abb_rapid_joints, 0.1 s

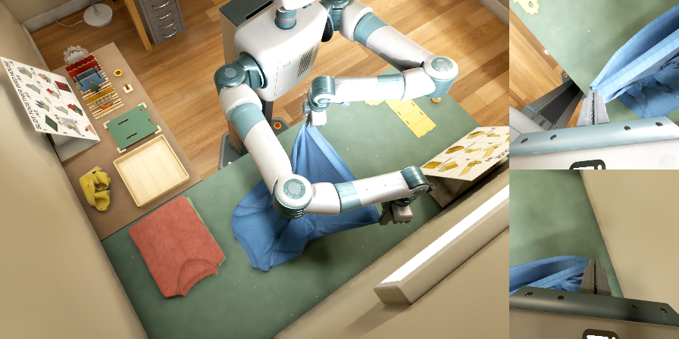R joints 98 22 -96 84 86 -90 10, 712 -118 301, 17 -13 -98, 77 -60 21, 2. L joints 100 1 -89 133 -77 84 3, 281 -47 300, -6 5 -100, 78 -62 -8, 3. Torso joints 795. Base. Camera 606 -621 1452, -26 24 -94, 66 75 1
T_ROB_R: MoveAbsJ [98.1,21.6,-95.9,84.3,85.6,-89.7,10.4], vmax, fine, tool0;
T_ROB_R: g_MoveTo 2.3;
T_ROB_L: MoveAbsJ [100.4,0.6,-88.5,132.8,-76.7,84.1,3.2], vmax, fine, tool0;
T_ROB_L: g_MoveTo 2.9;
Set_torso [795.4];
Set_base [0.0,0.0,0.0];

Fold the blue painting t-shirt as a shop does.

T_ROB_R: MoveAbsJ [97.6,20.7,-96.2,84.0,84.6,-89.3,10.7], vmax, fine, tool0;
T_ROB_R: g_MoveTo 2.4;
T_ROB_L: MoveAbsJ [99.8,1.4,-89.3,133.9,-77.6,83.8,3.8], vmax, fine, tool0;
T_ROB_L: g_MoveTo 2.7;
Set_base [0.0,0.2,0.0];
